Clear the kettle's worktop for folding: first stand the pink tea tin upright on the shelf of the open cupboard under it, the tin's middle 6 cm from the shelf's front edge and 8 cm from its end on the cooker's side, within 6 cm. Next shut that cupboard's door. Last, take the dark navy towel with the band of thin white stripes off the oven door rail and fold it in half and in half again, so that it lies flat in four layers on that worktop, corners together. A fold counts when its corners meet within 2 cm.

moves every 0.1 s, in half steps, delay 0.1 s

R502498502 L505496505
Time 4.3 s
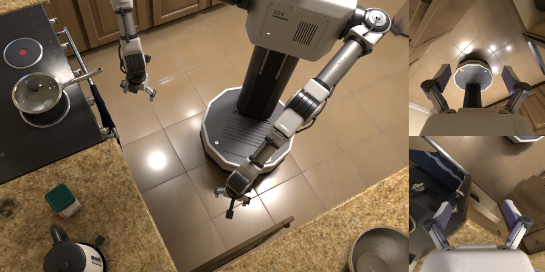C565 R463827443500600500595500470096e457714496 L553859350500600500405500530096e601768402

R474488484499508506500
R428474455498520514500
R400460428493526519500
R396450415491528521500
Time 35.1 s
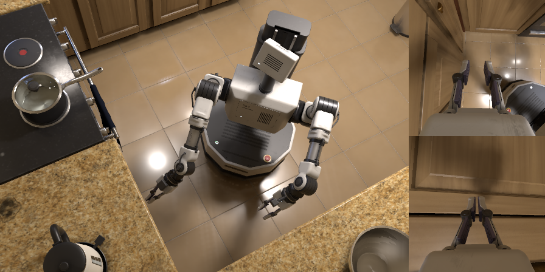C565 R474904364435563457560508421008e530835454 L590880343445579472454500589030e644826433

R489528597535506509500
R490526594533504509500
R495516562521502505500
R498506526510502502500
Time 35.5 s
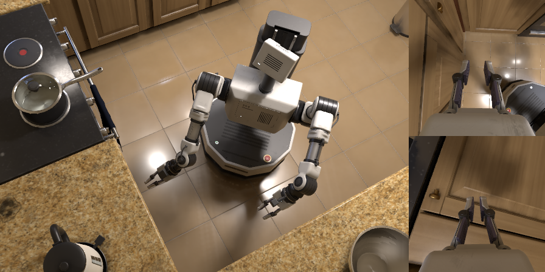C565 R472909382430566473557530423011e531831460 L589880343445579472454500589030e644826433

hold
hold
hold
hold
hold
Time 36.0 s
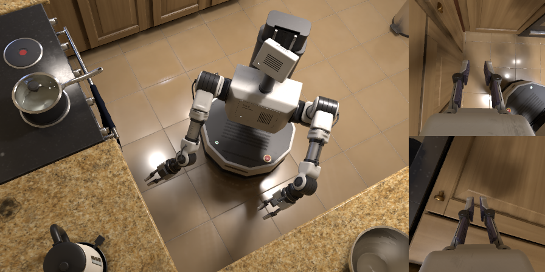C565 R472910384430567476556532424011e530830460 L589880343445579472454500589030e644826433

R500500502
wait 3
L502496502
R500492500 L502492502
R500484500e499490496 L502486502e499490494
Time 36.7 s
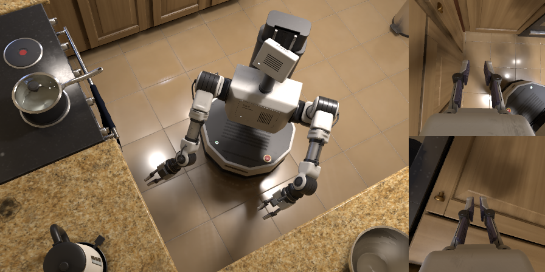C565 R472910384430567476556532424011e530831460 L589880343445579472454500589030e644826433

R502478502e499480494 L500478500e499480494
R502472502e499472494 L500472500e499472494
R502466502e499470496 L502466502e499468494
R500458502e499464496 L502460502e499464496
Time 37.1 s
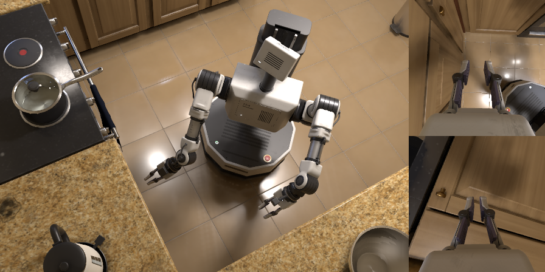C565 R472906384430567476556532424011e530827460 L589876343445579472454500589030e644822433

R500452502e498460498 L502452502e499460496
R502448500e500458498 L500448502e499460496
R502448500e500458498 L500448502e499460496
R500450502e498460498 L502452502e499460494
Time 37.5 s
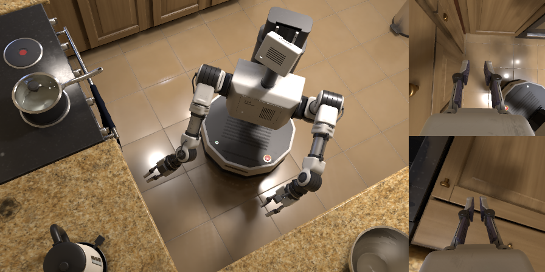C565 R472898384430567476556532424011e530818461 L590868343445579472454500589030e644813433

R500456502e499460496 L502456502e499460494
R500454502e499460496 L500454500e499460494
R502458500e499460494 L500456502e499460494
R502458500e499460494 L502458502e499460494
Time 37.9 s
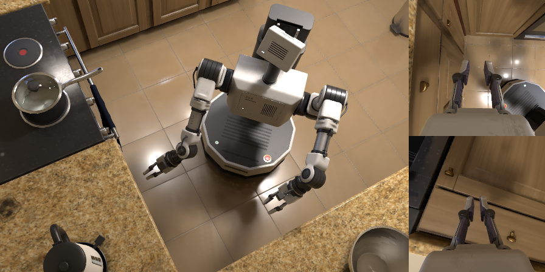C565 R472887384430567476556532424011e531809461 L589857343445579472454500589030e644805433

R502456502e499460494 L502456502e499458494
R500452502e499458496 L502454502e499458494
R500450502e499458496 L500452502e499458494
R500454502e499458496 L500454502e499458494
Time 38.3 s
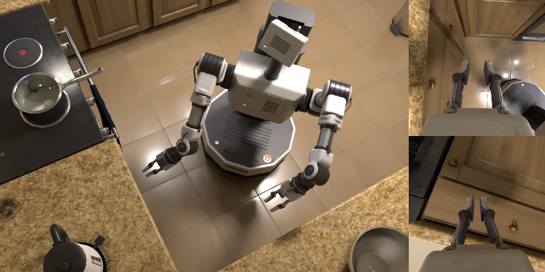C565 R472878384430567476556532424011e531800461 L590848343445579472454500589030e644796433

R502454502e499460496 L502454502e499460494
R502456502e499460496 L502454502e499460494
R502456502e499460494 L502456502e499460494
R500456500e497460493 L500458502e499460494
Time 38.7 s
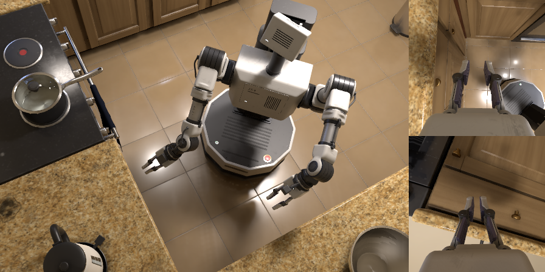C565 R472869384430567476556532424011e531791461 L590839343445579472454500589030e644786433

R500458500e497460493 L500458500e499460494
R500454502e499460496 L502454500e499460494
R502454502e499460496 L502454502e499460494
R502454502e499460496 L501454504e499460496
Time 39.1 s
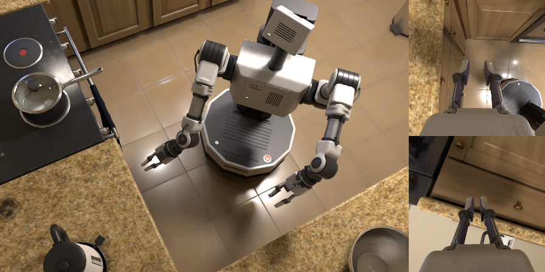C565 R472860384430567476556532424011e531782461 L589830343445579472454500589030e644777433

R502456502e499460494 L502456502e499460494
R500458502e499460494 L502458502e499460494
R500454502e499460496 L500454502e499460494
R502456502e499460496 L500454502e499460494
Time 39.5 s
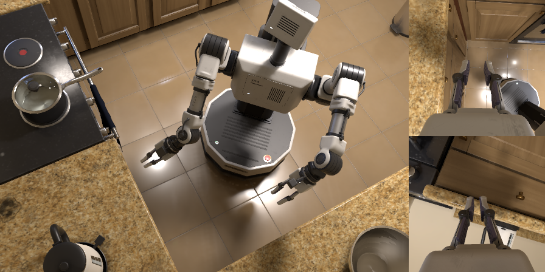C565 R472851384430567476556532424011e531773461 L590821343445579472454500589030e645768433

R502456502e499460494 L502456502e499460494
R502454500e499460494 L502456502e499458494
R500452500e499460496 L502454502e499460494
R500456502e499462496 L502456502e499462494
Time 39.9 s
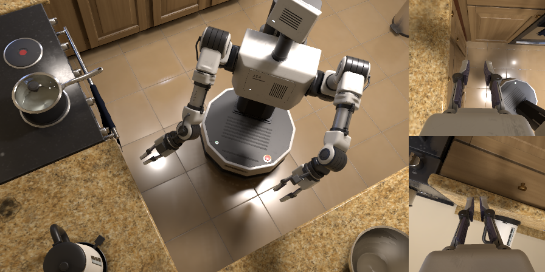C565 R472843384430567476556532424011e531764461 L590813343445579472454500589030e644759433

R502456502e499462496 L502456502e499462494
R502458502e499462494 L500456502e499462494
R502458502e499462494 L500458502e497462493
R500458502e497462493 L502458502e499462492
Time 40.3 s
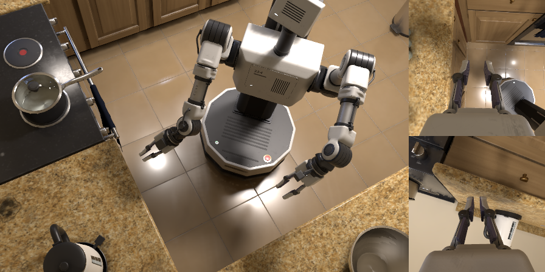C565 R472833384430567476556532424011e531755461 L589803343445579472454500589030e644751433

R500456502e499462496 L502458502e499462494
R502456502e499460496 L502456502e499462494
R502456502e499462494 L502458502e497462493
R502458502e499462494 L502458502e499462494
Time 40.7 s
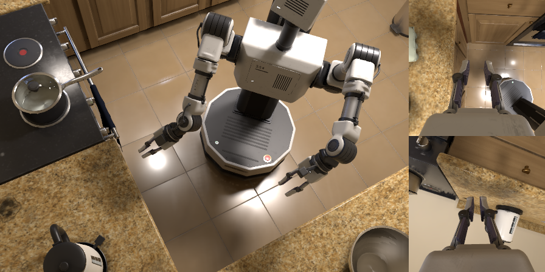C565 R472826384430567476556532424011e531747461 L589796343445579472454500589030e644742433

R500458502e497462493 L502458502e499462494
R502458502e497462493 L500458502e497462493
R502460502e497462493 L500460502e497460491
R502466502e498464490 L502466502e497462491
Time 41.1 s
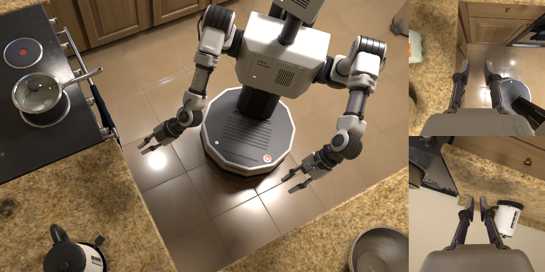C565 R472816384430567476556532424011e531738461 L589786343445579472454500589030e644733433

R500472502e496470489 L502472502e499468492
R502480502e497480491 L502480502e499480494
R502486502e499492496 L502486502e499492494
L502492502e499500494
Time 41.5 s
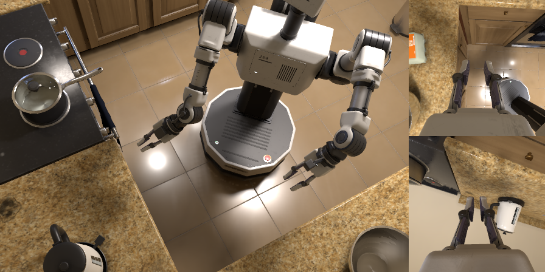C565 R472811384430567476556532424011e530731460 L589781343445579472454500589030e644726433

hold
hold
R484532540521494495504
R466568580544488489509
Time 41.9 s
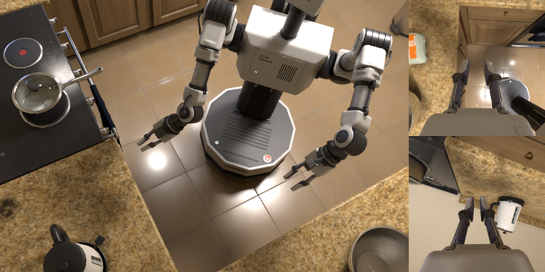C565 R472810384430567476556532424011e530731460 L590780343445579472454500589030e644726433

R455586598555484484500
R455586598555484484503
R457584599557484486500
R459584599557484486504
